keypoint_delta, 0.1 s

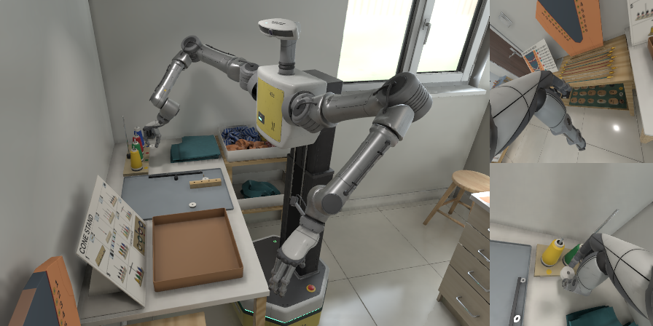R -463 800 1613, -2 100 -7, -95 0 31, 15, tips 15 28 134, 16 71 136, 7 47 73, -11 45 65. L 133 734 687, 0 100 0, 67 0 74, 104, tips 9 10 133, 25 -112 135, 6 -113 135, -11 -113 131. Base. Camera 948, 1 49 87, 100 -2 0

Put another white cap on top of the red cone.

R482489545487499505515499496t500505499i500496499m500500500r500500500 L500500500500500500500500500 B500500500
